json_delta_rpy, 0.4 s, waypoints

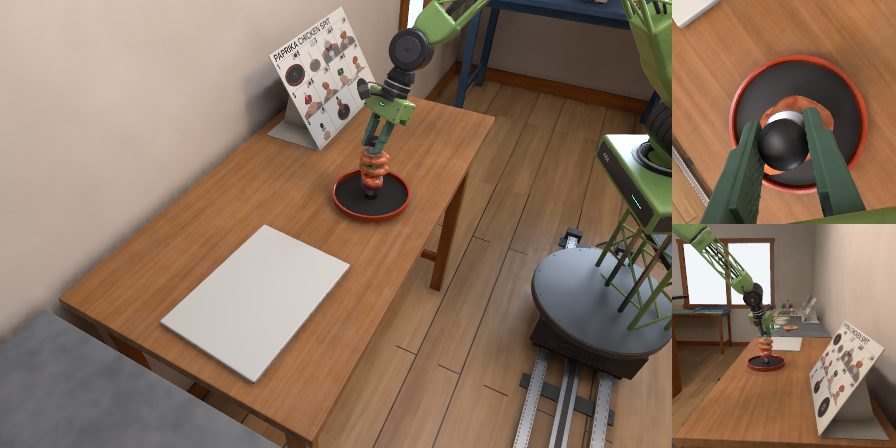R 904 156 158, 35 28 -89, 64 -77 0, 30. Base. Camera 967 1106 815, 2 -72 -69, -100 -2 -1

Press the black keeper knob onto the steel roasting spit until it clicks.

{"arm": {"position": {"x": -0.8, "y": -0.6, "z": 1.5}, "rotation": {"roll": 0.0, "pitch": 0.6, "yaw": 0.0}, "grip": 0.00}, "base": {"forward": 0.0, "left": 0.1, "turn_left": 0.0}}
